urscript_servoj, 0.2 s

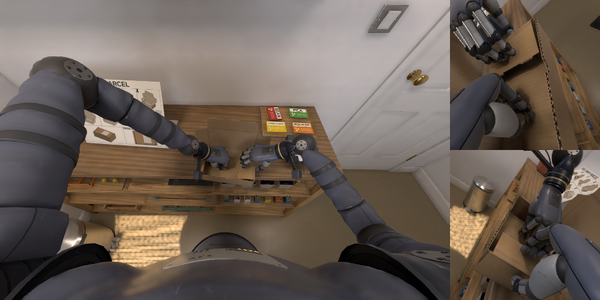R joints 14 33 -25 106 -105 72 126, 429 -112 881, 3 21 -98, 15 97 21, 41, tips 16 23 124, 21 77 125, 4 80 125, -12 84 121, -27 85 109. L joints 96 14 -146 99 -24 -6 111, 453 20 837, 9 1 -100, -17 99 0, 0, tips 13 -49 121, 21 -46 124, 5 -52 125, -13 -51 122, -28 -53 109. Torso joints 767. Base. Head 0 56. Camera 119 -1 1467, 56 0 -83, 0 -100 0
servoj([0.2358, 0.5737, -0.4304, 1.8478, -1.8319, 1.2495, 2.2045]) # right
rq_move(147) # right
set_thumb([0.016, 0.023, 0.124]) # right
set_index([0.021, 0.077, 0.125]) # right
set_middle([0.004, 0.080, 0.125]) # right
set_ring([-0.012, 0.084, 0.121]) # right
set_little([-0.027, 0.085, 0.109]) # right
servoj([1.6785, 0.2520, -2.5555, 1.7274, -0.4209, -0.0999, 1.9321]) # left
rq_move(255) # left
set_thumb([0.013, -0.049, 0.121]) # left
set_index([0.021, -0.046, 0.124]) # left
set_middle([0.005, -0.052, 0.125]) # left
set_ring([-0.013, -0.051, 0.122]) # left
set_little([-0.028, -0.053, 0.109]) # left
set_torso([0.767])
set_base([0.000, 0.000, 0.0000])
set_head([0.0008, 0.9760])

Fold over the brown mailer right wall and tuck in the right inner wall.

servoj([0.2767, 0.5637, -0.4748, 1.8471, -1.8947, 1.2826, 2.2544]) # right
rq_move(111) # right
set_thumb([0.015, 0.011, 0.125]) # right
set_index([0.021, 0.080, 0.125]) # right
set_middle([0.004, 0.079, 0.125]) # right
set_ring([-0.012, 0.080, 0.121]) # right
set_little([-0.027, 0.082, 0.109]) # right
servoj([1.6589, 0.2505, -2.5576, 1.7105, -0.4269, -0.0980, 1.9271]) # left
set_thumb([0.021, -0.079, 0.102]) # left
set_index([0.019, -0.028, 0.114]) # left
set_middle([0.005, -0.041, 0.119]) # left
set_little([-0.028, -0.054, 0.109]) # left
